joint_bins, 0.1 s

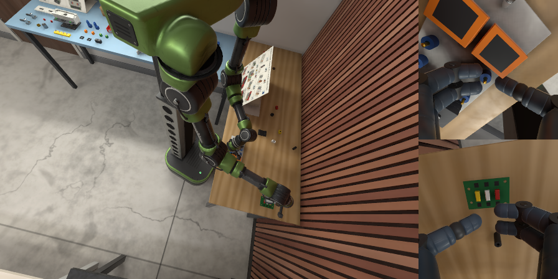R joints 0 14 77 13 -53 160, 622 -204 81, 0 0 -100, -96 -27 0, 14, tips 0 -16 130, 12 15 130, -12 15 130. L joints -43 -8 91 36 -83 89, 282 -42 8, 4 6 -100, -63 -77 -7, 14, tips 0 16 128, 12 -15 131, -12 -14 130. Torso joints 767. Base. Camera 254 -494 1069, -11 39 -91, 86 50 11

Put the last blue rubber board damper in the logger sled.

128 128 128 128 128 128 28 128 128 128 128 128 128 128 128 128 128 126 140 128 120 134 30 128 127 128 128 128 128 128 127 128 128 128 128 128
